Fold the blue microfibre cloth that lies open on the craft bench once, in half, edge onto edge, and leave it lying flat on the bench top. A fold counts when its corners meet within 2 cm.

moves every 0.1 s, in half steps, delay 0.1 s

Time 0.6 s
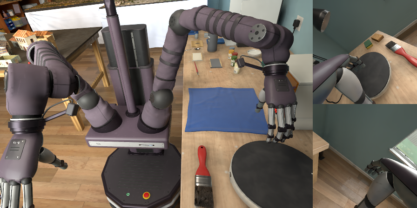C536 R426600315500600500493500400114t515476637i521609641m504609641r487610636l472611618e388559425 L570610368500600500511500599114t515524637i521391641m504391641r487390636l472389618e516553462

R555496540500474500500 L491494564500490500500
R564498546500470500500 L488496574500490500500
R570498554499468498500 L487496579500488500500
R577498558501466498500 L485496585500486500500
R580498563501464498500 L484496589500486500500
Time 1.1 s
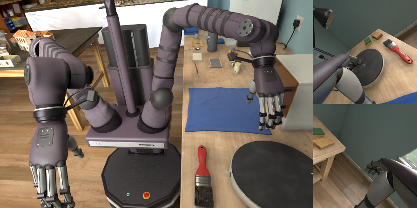C536 R438600323500600500512500401114t515476637i521609641m504609641r487610636l472611618e388557429 L568609381500600500504500600114t515524637i521391641m504391641r487390636l472389618e510553471

R581498568500462500500t500501500i500499500m500499500r500499500l500499500 L481500592500486500500t500499500i500501500m500501500r500501500l500501500
R582500572500460500500t500503501i500498500r500495500l500496502 L479500592500486500500t500497501i500502500r500505500l500504502
R584498573500460500500t500515505i500490501m500493500r500493500 L479498592500486500500t500485505i500510501m500507500r500507500
R582500572501460498500t500508502i500495500m500495500r500495500l500493502 L479498594500484500500t500492502i500505500m500505500r500505500l500507502
R578500573501460498500i500496500m500495500r500495500 L480502596500484500500i500504500m500505500r500505500e432518552
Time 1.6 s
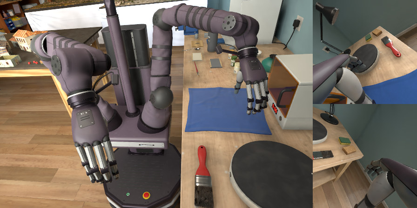C536 R458600338500600500542500409102t515486641i521602641m504604640r488604636l472606621e388555434 L564609402500600499492501600102t515514641i521398641m504396640r488396636l472394621e497556488

R560504560501468498500t500499499i500502499m500499500 L483504578502488501500t500502499i500498499m500501500e438510529
Rt500506502i500496500m500497500 L489502549t500493502i500505500m500503500e451498497
R513500514t500500499i500497500m500496500r500499500 Lt500500499i500503500m500503500r500501500e464488472
Rt500506502i500494501m500497500 Lt500494502i500505501m500503500e470484459
Rt500497499i500499500 Lt500503499i500499500e473482455
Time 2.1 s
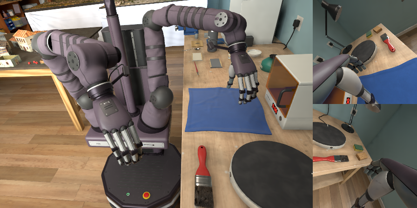C536 R466600345501600500554499416097t515487640i521599641m504600640r488600636l472602621e388554435 L562610412500600500486500599097t515513640i521402641m504400640r488400636l472398621e486556489

R504500507500496500500t500502501i500497500m500498500r500495500l500495500 L496500505500498500500t500498501i500504500m500502500r500505500l500505500e472486459
R526504526500486500500t500496498i500497500m500495500 L492500531500494500500t500504497m500505500
R549508549500474500500t500504498i500496500m500490500r500495500l500496500 L486502558500490500500t500495498i500509500m500510500r500505500l500504500e445504495
R569510566500464500500t500507499i500496500m500495500r500495500l500496500 L480504582500488500500t500494499i500504500m500505500r500505500l500504500e431510502
R571510567500464500500t500503499i500496499m500495500r500495500l500496500 L477504583500486500500t500495500i500504500m500505500r500505500l500504500e430510498
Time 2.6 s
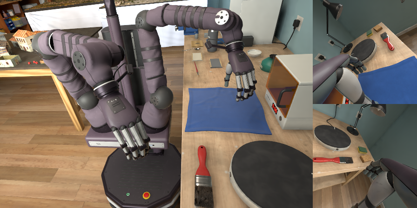C536 R471601350500600500561500421088t515490640i521594641m504592641r488595636l472597621e388554435 L561610418500600500483500599086t515509640i521408641m504408640r488405636l472403621e480555485

R549510547500474500500t500503500i500496500r500496500l500496500 L482504559t500497501m500501500r500504500l500504500e448504486
R525504523t500503500i500499500 Lt500491501i500505500m500503500e468498473
Rt500512501i500495500m500496500 Lt500497500i500501500m500501500e481492462
R510500509501494498500t500504500m500495500r500495500l500496500 L497500512500498500500t500502499i500502500m500502500r500502500l500501500e483494464
R531504529500484500500t500502500i500495500 L490504537500494500500t500500499i500504500m500505500r500505500l500504500
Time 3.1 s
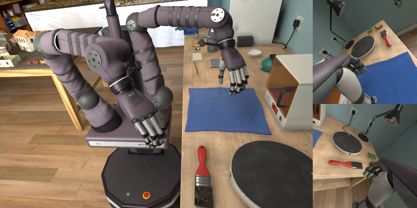C536 R480603357500600500572500431070t515501640i521587641m504586641r488589636l472591621e389554435 L558611427500600500478500597076t515502640i521412641m504411641r488410636l472408621e469555480

R544508543500476500500t500501500i500498500m500499500r500496500l500496500 L485506554500492500500t500500499i500500499m500501500r500505500l500505500e461504477
R538506537t500499499i500498500m500499500 L485504546500492500500t500490500i500505499m500503499e466498464
Rt500503500i500497500m500498500 Lt500499500i500501500m500502500e478492444
Rt500499500i500499500m500499500 Lt500495501i500504500e490488439
Rt500499500 Lt500503500i500499501e496490437
